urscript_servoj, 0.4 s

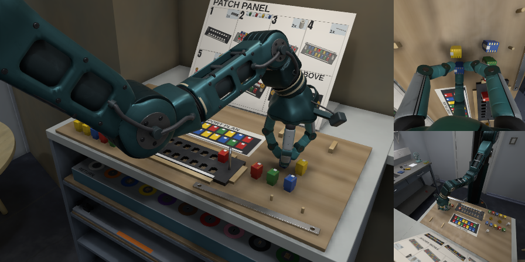R joints 44 36 71 -16 -70 -156, 457 -407 40, 0 0 -100, -38 93 0, 15, tips 0 -18 151, 15 9 151, -11 6 150. Torso joints 709. Base. Camera -178 -289 464, 86 9 -51, 10 -99 0
servoj([0.7728, 0.6290, 1.2370, -0.2776, -1.2256, -2.7222])
rq_move(229)
set_thumb([0.000, -0.018, 0.151])
set_index([0.015, 0.009, 0.151])
set_middle([-0.011, 0.006, 0.150])
set_torso([0.709])
set_base([0.000, 0.000, 0.0000])

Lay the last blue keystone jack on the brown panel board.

servoj([0.7711, 0.6223, 1.2293, -0.2810, -1.2072, -2.7162])
rq_move(254)
set_thumb([0.000, -0.010, 0.147])
set_index([0.007, 0.000, 0.146])
set_middle([-0.008, 0.004, 0.149])
set_base([0.000, 0.000, -0.0002])
